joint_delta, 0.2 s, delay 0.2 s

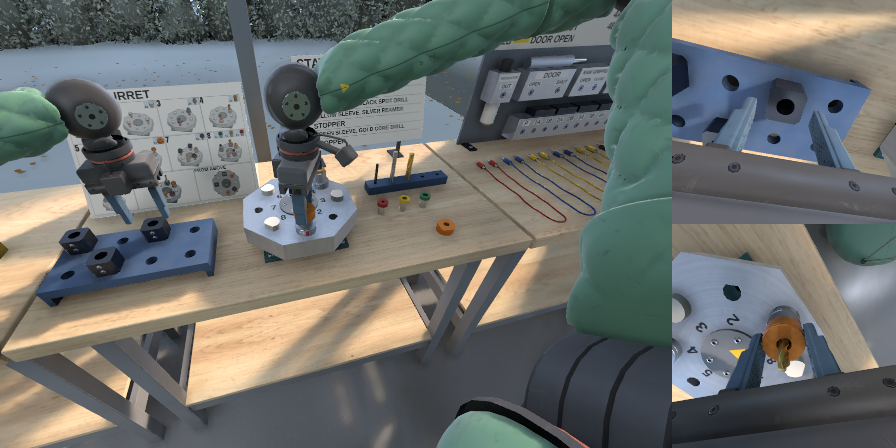R joints 131 46 -123 133 -70 71 18, 548 -154 126, 0 1 -100, -84 54 0, 41. L joints 98 44 -91 114 97 -91 60, 699 136 101, 0 0 -100, -16 -99 1, 58. Torso joints 489. Base. Camera 139 -35 457, 69 -32 -65, -41 -91 0

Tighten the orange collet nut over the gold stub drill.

R547477443501521458982490 L500500500500499501500500 T501 B500500500
